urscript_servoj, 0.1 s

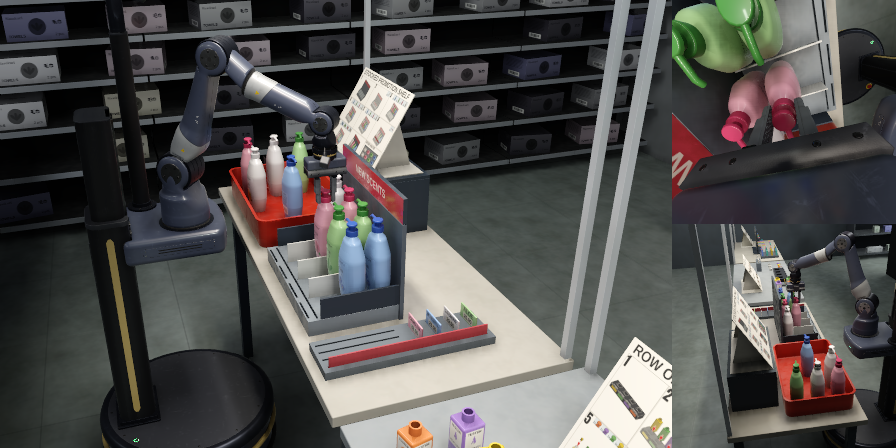R joints 35 29 84 0 68 56, 425 -259 1039, 0 0 -100, -100 2 0, 31. Torso joints 530. Base. Camera -111 -1963 1799, 29 86 -43, 95 -32 -1
servoj([0.6180, 0.4978, 1.4652, 0.0005, 1.1802, 0.9691])
rq_move(183)
set_torso([0.530])
set_base([0.000, 0.000, 0.0000])

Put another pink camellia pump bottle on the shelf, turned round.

servoj([0.6222, 0.5133, 1.4757, 0.0092, 1.1580, 0.9614])
rq_move(139)
set_base([0.000, 0.000, 0.0003])
